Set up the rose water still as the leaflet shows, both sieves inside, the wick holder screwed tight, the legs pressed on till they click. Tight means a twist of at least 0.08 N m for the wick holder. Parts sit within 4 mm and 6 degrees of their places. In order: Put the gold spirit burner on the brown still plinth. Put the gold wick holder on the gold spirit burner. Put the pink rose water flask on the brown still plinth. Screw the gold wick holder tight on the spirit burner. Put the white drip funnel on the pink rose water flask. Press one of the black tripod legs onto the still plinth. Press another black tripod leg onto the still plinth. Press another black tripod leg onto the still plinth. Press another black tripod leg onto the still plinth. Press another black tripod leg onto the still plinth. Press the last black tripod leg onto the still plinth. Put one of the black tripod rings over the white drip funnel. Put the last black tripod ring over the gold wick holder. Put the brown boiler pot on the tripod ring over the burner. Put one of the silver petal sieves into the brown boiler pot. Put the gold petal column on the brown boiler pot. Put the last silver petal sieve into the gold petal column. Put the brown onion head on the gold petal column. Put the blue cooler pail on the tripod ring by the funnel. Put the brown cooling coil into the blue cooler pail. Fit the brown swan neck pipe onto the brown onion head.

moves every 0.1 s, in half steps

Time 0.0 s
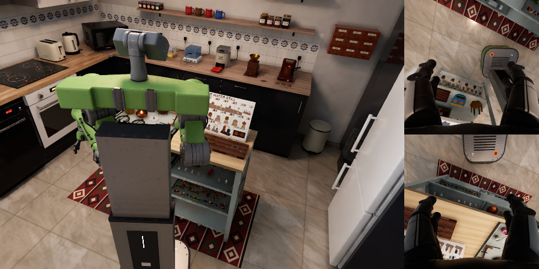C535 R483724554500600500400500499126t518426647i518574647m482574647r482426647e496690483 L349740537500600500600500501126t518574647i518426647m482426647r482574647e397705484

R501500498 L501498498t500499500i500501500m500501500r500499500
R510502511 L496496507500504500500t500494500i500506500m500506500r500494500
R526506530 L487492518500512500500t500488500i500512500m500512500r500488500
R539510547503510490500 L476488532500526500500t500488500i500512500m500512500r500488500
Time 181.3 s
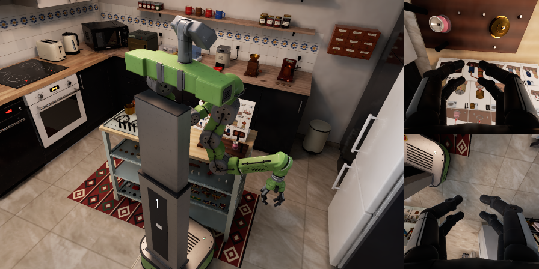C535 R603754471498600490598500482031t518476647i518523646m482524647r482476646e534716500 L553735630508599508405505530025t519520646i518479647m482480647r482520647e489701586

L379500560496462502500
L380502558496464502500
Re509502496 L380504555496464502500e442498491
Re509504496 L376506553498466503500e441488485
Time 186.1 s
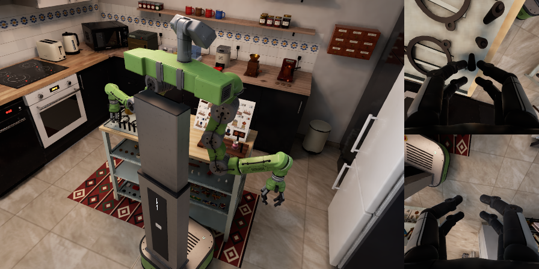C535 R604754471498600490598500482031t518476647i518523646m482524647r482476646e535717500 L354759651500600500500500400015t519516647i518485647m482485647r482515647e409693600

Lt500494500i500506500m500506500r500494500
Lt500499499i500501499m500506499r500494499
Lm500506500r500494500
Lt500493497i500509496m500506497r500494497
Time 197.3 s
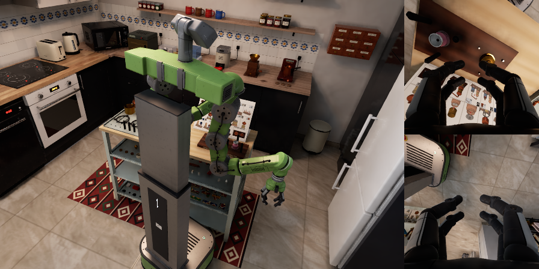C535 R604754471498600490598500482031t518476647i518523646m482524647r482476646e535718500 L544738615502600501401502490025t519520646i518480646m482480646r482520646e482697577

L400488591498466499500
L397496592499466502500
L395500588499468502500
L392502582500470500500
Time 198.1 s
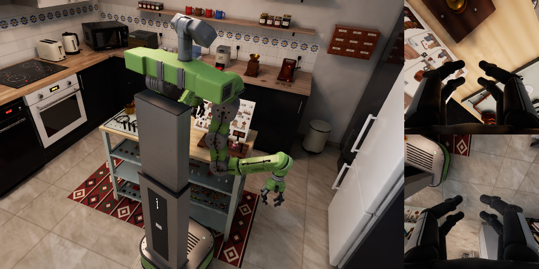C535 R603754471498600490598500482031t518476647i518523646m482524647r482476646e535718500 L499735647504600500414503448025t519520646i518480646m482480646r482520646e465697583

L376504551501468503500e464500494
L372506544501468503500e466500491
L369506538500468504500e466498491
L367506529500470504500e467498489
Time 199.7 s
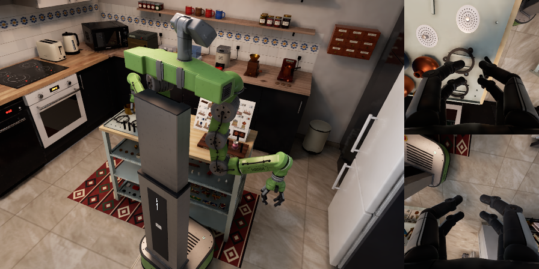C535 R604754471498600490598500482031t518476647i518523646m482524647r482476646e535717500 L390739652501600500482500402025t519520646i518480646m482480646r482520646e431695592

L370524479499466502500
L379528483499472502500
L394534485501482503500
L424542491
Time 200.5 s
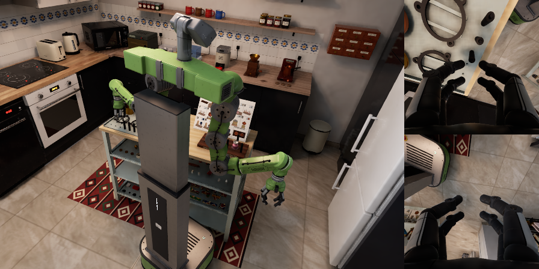C535 R604754471498600490598500482031t518476647i518523646m482524647r482476646e535717500 L364750647500600500500500400025t519520646i518480646m482480646r482520646e416694595

L500506504
hold
L497520505
L497540505
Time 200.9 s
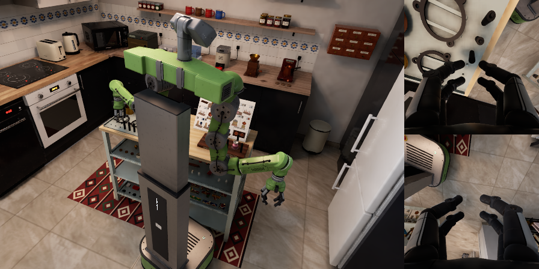C535 R604754471498600490598500482031t518476647i518523646m482524647r482476646e535717500 L364752647500600500500500400025t519520646i518480646m482480646r482520646e417694595

L500552504
L500548504500498500500
L498534503
hold
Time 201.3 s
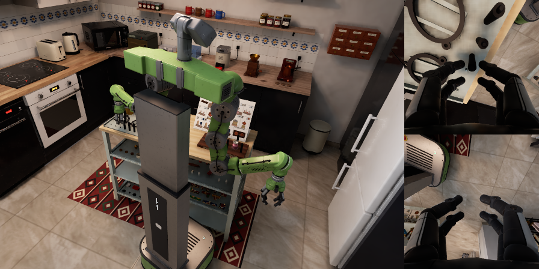C535 R604754471498600490598500482031t518476647i518523646m482524647r482476646e535717500 L364759647500600500500500400025t519520646i518480646m482480646r482520646e417696595

hold
hold
Lt500496500i500504500m500504500r500496500
hold
Lt500496500
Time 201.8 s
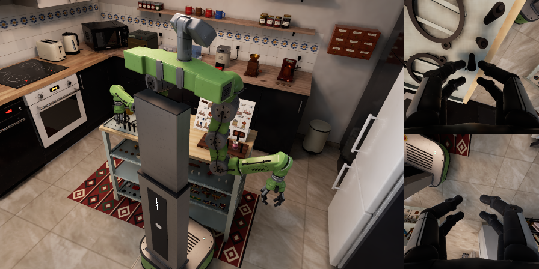C535 R604754471498600490598500482031t518476647i518523646m482524647r482476646e535717500 L364759647500600500500500400020t519517646i518482646m482482646r482518646e417696594

Lt500496500i500504500m500504500r500496500
Lt500496500i500504500m500504500r500496500
Lt500496500i500504500r500496500
Lt500501500i500504500m500504500r500496500
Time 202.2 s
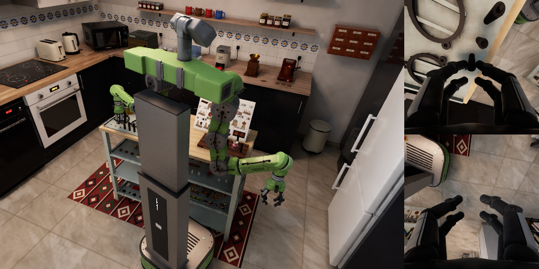C535 R604754471498600490598500482031t518476647i518523646m482524647r482476646e535717500 L364759647500600500500500400013t519514647i518485647m482486646r482514646e417696594

Lt500501500i500499500m500504500r500496500
Li500499500r500496501
Lm500504500r500496500
Lm500504500r500495500
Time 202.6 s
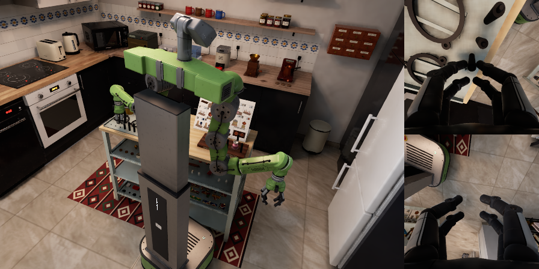C535 R604754471498600490598500482031t518476647i518523646m482524647r482476646e535717500 L364759647500600500500500400015t519515647i518485647m482490646r482509647e417696594

Lm500504501r500495500
Lm500504500r500496500
Lt500492497i500511496m500510496r500490495
Lt500499500i500501500m500502499r500498499
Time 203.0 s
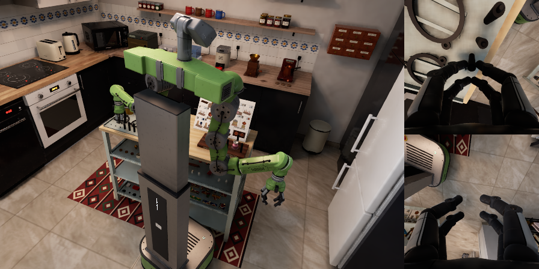C535 R604754471498600490598500482031t518476647i518523646m482524647r482476646e535717500 L364759647500600500500500400011t519513646i518486646m482493647r482505647e417696594

Lt500498499i500503499m500504498r500495498
Lt500487494i500519491m500521489r500479489
Lt500475487i500534480m500535477r500465476
Lt500471483i500540473m500541469r500459468
hold
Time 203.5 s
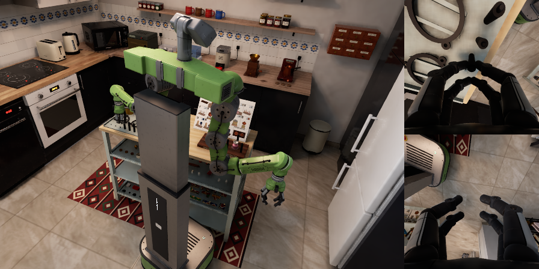C535 R604754471498600490598500482031t518476647i518523646m482524647r482476646e535717500 L364759647500600500500500400008t519512646i518488645m482495646r482504646e417696594

hold
hold
hold
L497506505
hold
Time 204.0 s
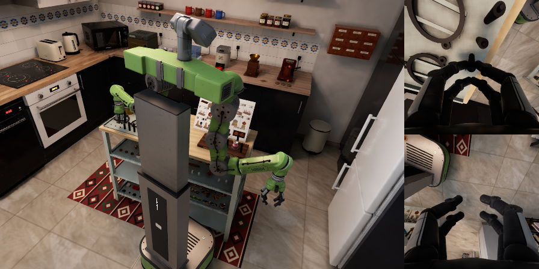C535 R604754471498600490598500482031t518476647i518523646m482524647r482476646e535717500 L364759647500600500500500400008t519511645i518487645m482495646r482504646e417696594

hold
hold
L498484503
L499464506
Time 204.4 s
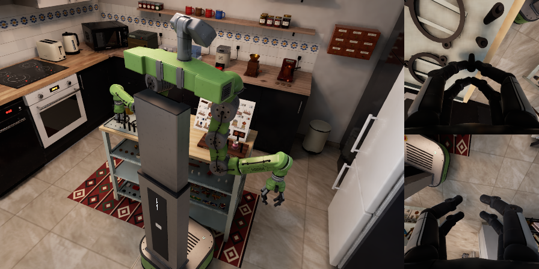C535 R604754471498600490598500482031t518476647i518523646m482524647r482476646e535717500 L363757647500600500500500400008t519511645i518487645m482495646r482504646e417696594

L510442518
L530432532498504499500
L552434557499524502500
L571448576499544502500
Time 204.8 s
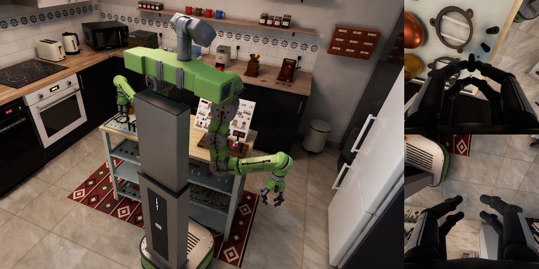C535 R604754471498600490598500482031t518476647i518523646m482524647r482476646e535717500 L371743655499600500489500401008t519511645i518487645m482495646r482504646e419693597

L589466585497552501500
L597476583498550499500
L608484568500544500500
L615484549500540500500
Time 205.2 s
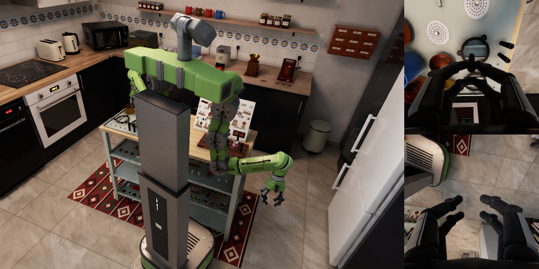C535 R604754471498600490598500482031t518476647i518523646m482524647r482476646e535717500 L392737669498600500457499410008t519511645i518487645m482495646r482504646e426690604

L624486527500534500500
L626488511500530500500
L629490499498528499500
L628492494497528498500
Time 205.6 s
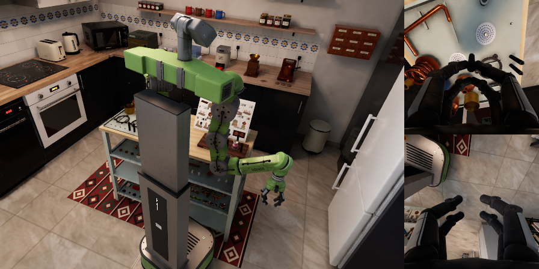C535 R604754471498600490598500482031t518476647i518523646m482524647r482476646e535717500 L419734670497600501438499422008t519511645i518487645m482495646r482504646e439692602

L625494487498526496500
L625494483498524496500
L626494478498522496500
L626494474497522498500
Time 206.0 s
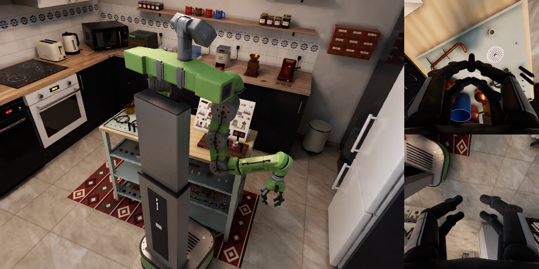C535 R604754471498600490598500482031t518476647i518523646m482524647r482476646e535717500 L445731666498600500425499434008t519511645i518487645m482495646r482504646e449693596

L625494471497520498500
L625496468497520498500
L624496465498520496500
L624496465498520496500
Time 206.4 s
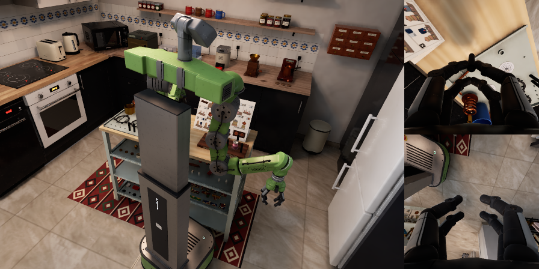C535 R604754471498600490598500482031t518476647i518523646m482524647r482476646e535717500 L471729658499600500416499446008t519511645i518487645m482495646r482504646e457693590

L622498464498520496500
L622498462497522498500
L622498457497524498500
L621500454498526496500
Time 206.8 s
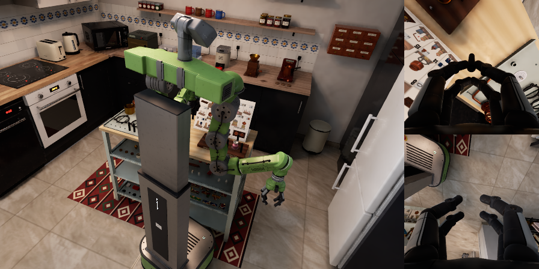C535 R604754471498600490598500482031t518476647i518523646m482524647r482476646e535717500 L497728649499600498408499460008t519511645i518487645m482495646r482504646e465692587

L621502452498528496500
L617504447499528497500
L614506440499532497500
L607510432501536498500
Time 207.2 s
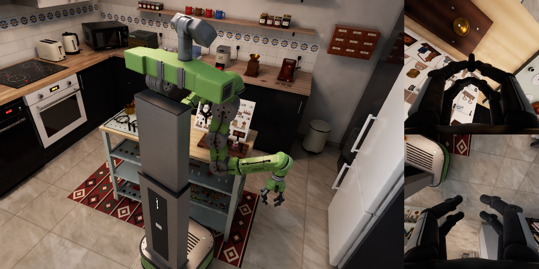C535 R604754471498600490598500482031t518476647i518523646m482524647r482476646e535717500 L521728636500600498402499481008t519511645i518487645m482495646r482504646e473693585

L596518420501542498500
L585528411501548498500
L570546409499554497500
L557562418499552497500
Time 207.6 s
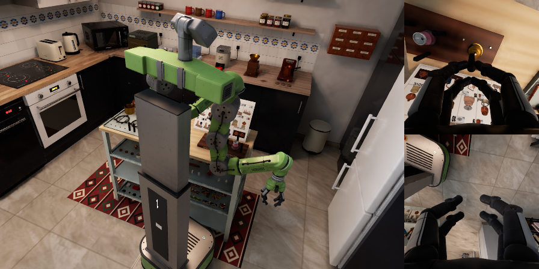C535 R604754471498600490598500482031t518476647i518523646m482524647r482476646e534717500 L537735618499600500401499516008t519511645i518487645m482495646r482504646e478697578

L540576442499532497500
L525580466498512499500
L510570487498502499500
L503552499
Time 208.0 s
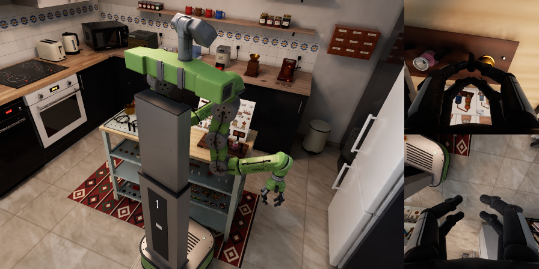C535 R604754471498600490598500482031t518476647i518523646m482524647r482476646e534717500 L542749610499600500403499526008t519511645i518487645m482495646r482504646e478704574

L500530504
hold
hold
hold
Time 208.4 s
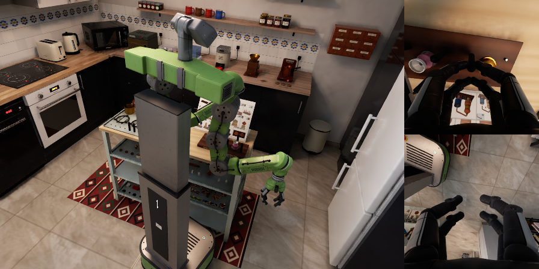C535 R604754471498600490598500482031t518476647i518523646m482524647r482476646e534717500 L542751611500600500403500526008t519511645i518487645m482495646r482504646e477706574

hold
hold
hold
L501502503
L501502503
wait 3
L502504501503500499500
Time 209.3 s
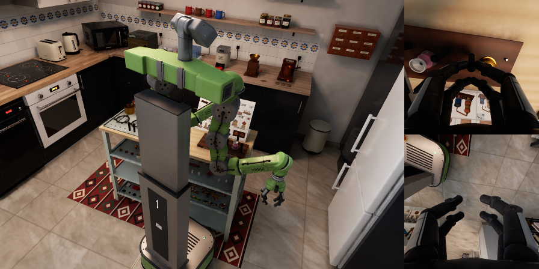C535 R604754471498600490598500482031t518476647i518523646m482524647r482476646e534717500 L542751611500600500403500526008t519511645i518487645m482495646r482504646e478706574

L502506501
L500508500
L501512503501500498500
L501514503
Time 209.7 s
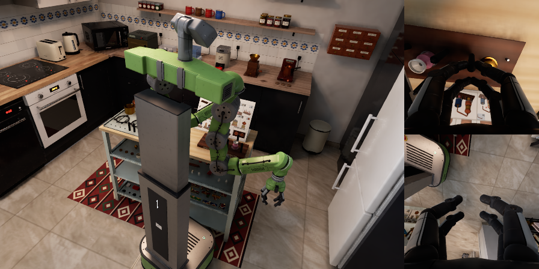C535 R604754471498600490598500482031t518476647i518523646m482524647r482476646e534717500 L542753610501600501403500526008t519511645i518487645m482495646r482504646e477707573

L501514503
L501512503
L499514502
L499514502
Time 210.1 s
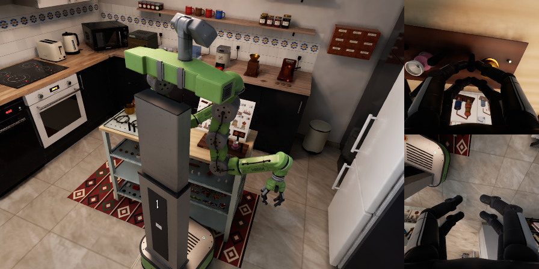C535 R604754471498600490598500482031t518476647i518523646m482524647r482476646e534717500 L542755610501600501403501526008t519511645i518487645m482495646r482504646e477707573

L500514504
L500512504
L501514503
L499518502
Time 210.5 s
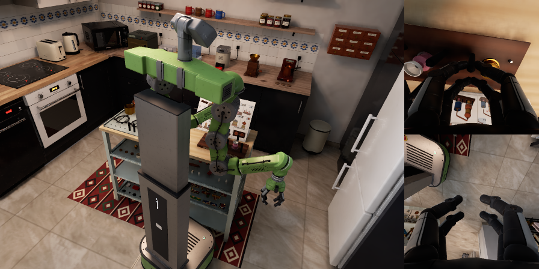C535 R603754471498600490598500482031t518476647i518523646m482524647r482476646e534717500 L543756610501600502403501526008t519511645i518487645m482495646r482504646e476708573

L498522503
L498526503t499475485i501540473
L500502504t499473484i500539474
hold
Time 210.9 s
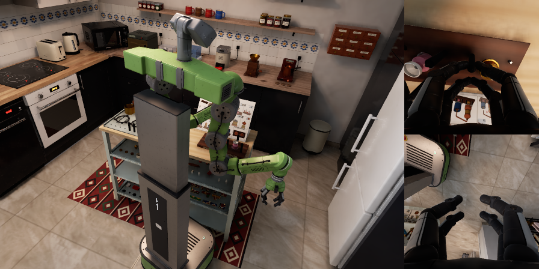C535 R603754471498600490598500482031t518476647i518523646m482524647r482476646e534717500 L542756610501600501403501526008t518512645i518488645m482495646r482504646e477708573

hold
hold
hold
hold
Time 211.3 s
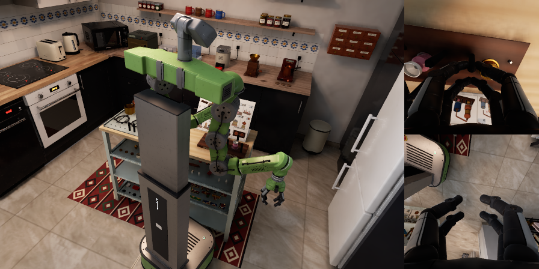C535 R603754471498600490598500482031t518476647i518523646m482524647r482476646e535717500 L542756610501600501403501526008t518512645i518488645m482495646r482504646e476708573

L501502503
hold
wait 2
L501504503t500481491i500527486m500528483r500472482
Lt500495498i500507498m500507497r500493497
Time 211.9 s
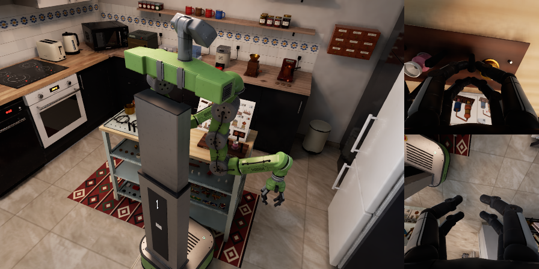C535 R604754471498600490598500482031t518476647i518523646m482524647r482476646e534717500 L542756610501600502403501526009t518512645i518488645m482494646r482504646e476708573

Lt500501500i500499500m500499500r500501500
Lt500501500i500499500m500498500r500502500
Lt500501500i500498500m500497500r500503500
L500504504t500502500i500498500
Lt500507500i500493500m500491500r500509500
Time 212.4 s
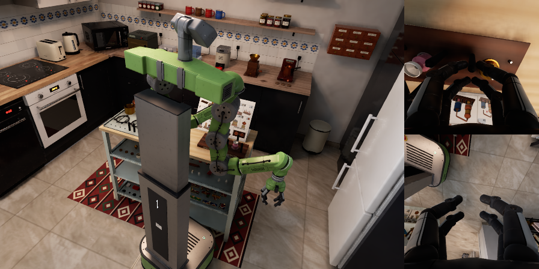C535 R604754471498600490598500482031t518476647i518523646m482524647r482476646e534717500 L542756610501600501403501526014t518515646i518485646m482491647r482508647e476708573

Lt500509500i500493500m500488500r500513500
Lt500506501i500494501r500512500
Lt500501501i500498501
L499496502t500498501i500500501r500503500
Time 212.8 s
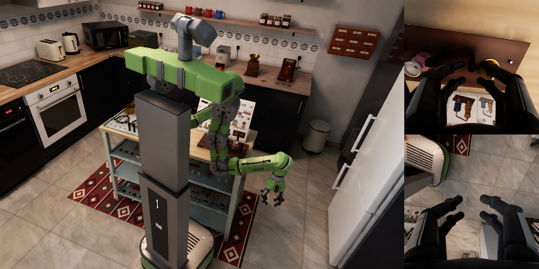C535 R604754471498600490598500482031t518476647i518523646m482524647r482476646e534717500 L542756610501600502403501526028t518523646i518479646m482480647r482520647e476708573

L501472503
L496446507
L480426521
L460422539499496502500
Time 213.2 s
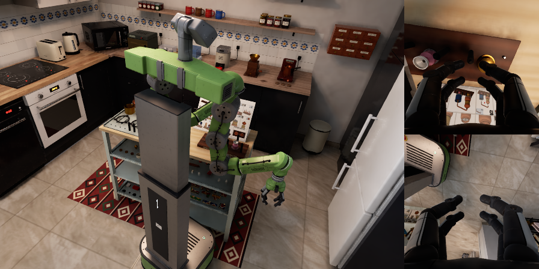C535 R604754471498600490598500482031t518476647i518523646m482524647r482476646e534717500 L541746612501600502403501526026t518521647i518479647m482479647r482521647e477705574

L434438565499482502500
L414460583497468501500
L401480594497462501500
L398490595500464500500
